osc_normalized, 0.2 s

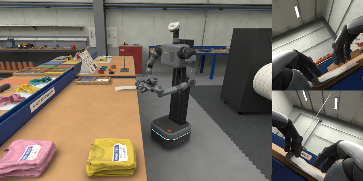R 462 -94 -1, 81 1 -59, 59 -14 80, 52, tips 17 13 123, 27 81 125, 6 81 124, -16 81 121. L 505 -19 -4, 44 -67 -59, -45 41 -80, 51, tips 17 -13 124, 27 -80 125, 6 -81 124, -16 -81 121. Base. Camera 1475 1349 606, -52 -78 -35, -83 56 1

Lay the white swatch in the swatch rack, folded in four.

[0.061, -0.013, 0.004, -0.008, -0.012, 0.000, -0.08, 0.000, 0.000, 0.000, 0.000, 0.000, 0.000, 0.000, 0.000, 0.000, 0.000, 0.000, 0.000, 0.046, -0.042, 0.005, -0.007, -0.006, -0.001, -0.06, 0.000, 0.000, 0.000, 0.000, 0.000, 0.000, 0.000, 0.000, 0.000, 0.000, 0.000, 0.000, 0.000, 0.000, 0.000]
